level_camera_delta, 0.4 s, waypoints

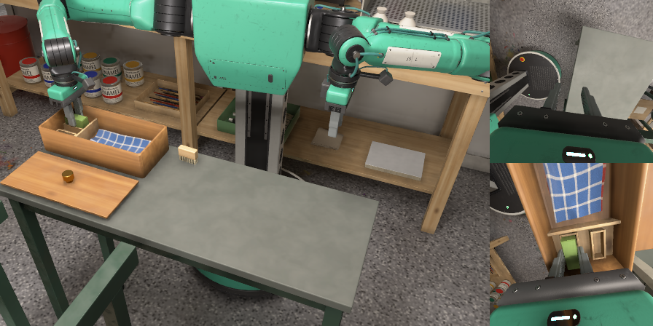R -475 771 1141, 0 100 0, -37 0 -93, 25. L 229 647 939, 0 100 -1, -37 -1 -93, 41. Base. Camera 831, 1 63 78, 100 -2 0

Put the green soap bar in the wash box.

R500500500500501500515 L500500500501500500500 B500500500
